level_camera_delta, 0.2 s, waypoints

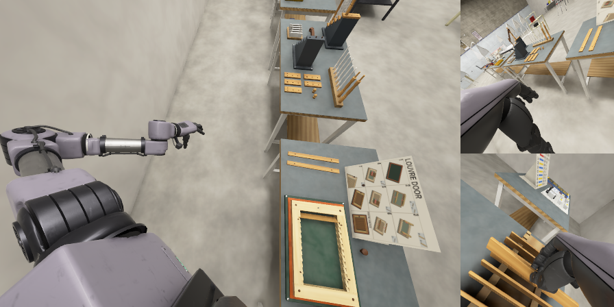R 396 862 -578, 1 99 10, -13 11 -99, 0, tips 15 39 124, 21 54 125, 5 53 125, -12 41 57, -27 39 52. L -188 695 384, 0 100 0, -67 0 -74, 96, tips 15 12 123, 26 -105 124, 5 -106 125, -16 -106 122, -40 -102 103. Base. Camera 954, 0 92 40, 100 0 0

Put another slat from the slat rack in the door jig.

R509500554509500499500t504528486i499485493m500485492r500501499l500500500 L500500500 B500500500
